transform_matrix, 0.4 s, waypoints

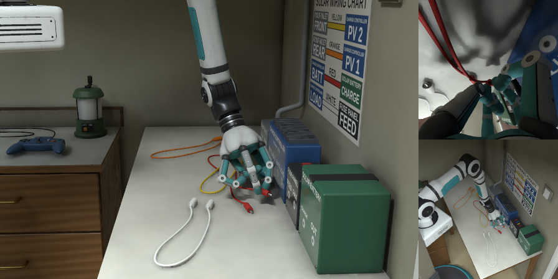R 556 -180 37, 10 -57 -82, 14 -80 58, 24, tips 0 28 100, 26 -8 108, 11 9 145, -12 13 147, -25 -8 109. Base. Camera -28 -1052 456, 45 85 -28, 89 -46 0
matrix: 0.985 0.142 0.098 0.556 0.172 -0.804 -0.569 -0.180 -0.002 0.577 -0.816 0.037; gripper: 0.024; thumb: 0.000 0.028 0.100; index: 0.026 -0.008 0.108; middle: 0.011 0.009 0.145; ring: -0.012 0.013 0.147; little: -0.025 -0.008 0.109
base: 0.000 0.000 0.000

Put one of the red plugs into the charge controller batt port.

matrix: 0.848 0.434 0.304 0.546 0.530 -0.692 -0.490 -0.138 -0.003 0.577 -0.817 0.086; gripper: 0.009; middle: 0.000 0.007 0.141; ring: 0.000 0.009 0.142
